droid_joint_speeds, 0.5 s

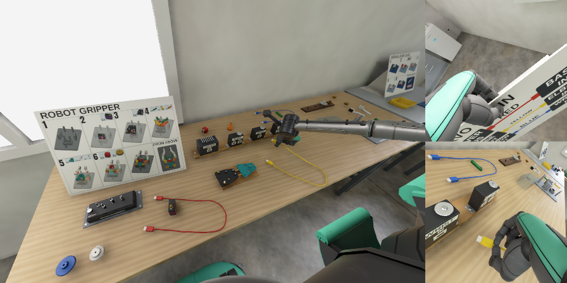R joints 96 80 -120 98 42 -64 116, 457 -530 34, 13 2 -99, 28 -96 2, 0, tips 17 38 106, 19 51 108, 7 45 65, -10 42 58, -22 41 53. L joints 97 140 -56 113 86 -100 32, 105 623 380, -7 -14 -99, -45 -88 15, 0, tips 14 -38 124, 19 -51 125, 4 -52 124, -13 -50 122, -27 -54 109. Torso joints 294. Base. Camera 111 -32 534, 66 -29 -69, -38 -93 3

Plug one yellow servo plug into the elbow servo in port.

[-0.06, 0.03, 0.08, -0.17, 0.12, -0.21, 0.37, 1.00, 0.000, 0.000, 0.000, 0.000, 0.000, 0.000, 0.000, 0.000, 0.000, 0.000, 0.000, 0.002, 0.000, 0.000, 0.000, 0.00, 0.00, 0.00, 0.00, 0.00, 0.00, 0.00, 1.00, 0.000, 0.000, 0.000, 0.000, 0.000, 0.000, 0.000, 0.000, 0.000, 0.000, 0.000, 0.000, 0.000, 0.000, 0.000, 0.000, 0.000, 0.000, 0.000]
